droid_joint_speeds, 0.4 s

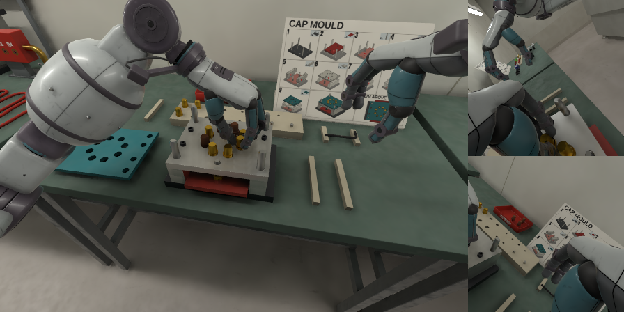R joints 135 71 -77 138 -110 79 -120, 605 -219 193, 12 2 -99, 98 15 12, 70, tips 22 13 153, 33 103 155, 9 103 154. L joints 94 36 -42 115 97 -84 -27, 615 14 120, 1 -15 -99, 11 98 -14, 8, tips 21 -42 153, 34 -70 155, 9 -71 154. Torso joints 280. Base. Camera 260 5 412, 71 4 -70, 6 -100 0

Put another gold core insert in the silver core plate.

[0.00, 0.00, 0.00, 0.00, 0.00, 0.00, 0.00, 0.41, 0.000, 0.000, 0.000, 0.000, 0.000, 0.000, 0.000, 0.000, 0.000, -0.03, 0.01, 0.00, 0.00, -0.01, 0.01, -0.02, 0.91, -0.005, 0.036, 0.010, 0.004, -0.024, 0.008, 0.000, -0.013, 0.005, 0.000, 0.000, 0.000, 0.000]
